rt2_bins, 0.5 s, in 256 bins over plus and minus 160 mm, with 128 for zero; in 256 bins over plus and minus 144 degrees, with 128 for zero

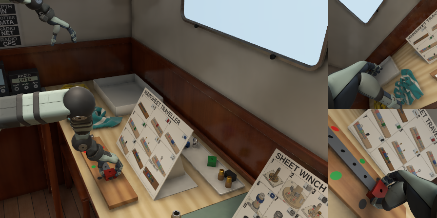R 478 -227 868, -1 0 -100, 98 -19 -1, 38, tips 13 14 104, 18 65 105, 3 65 105, -10 59 102. L 521 191 1280, 0 0 -100, -100 0 0, 81, tips 13 10 103, 18 -89 104, 3 -89 105, -11 -90 102. Base. Camera -7 -1139 1660, 57 69 -45, 78 -62 3

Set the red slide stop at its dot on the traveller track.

0 148 223 128 128 128 128 181 128 128 128 128 128 128 128 128 128 128 128 128 128 129 128 128 128 128 0 128 128 128 128 128 128 128 128 128 128 128 128 128 128 128
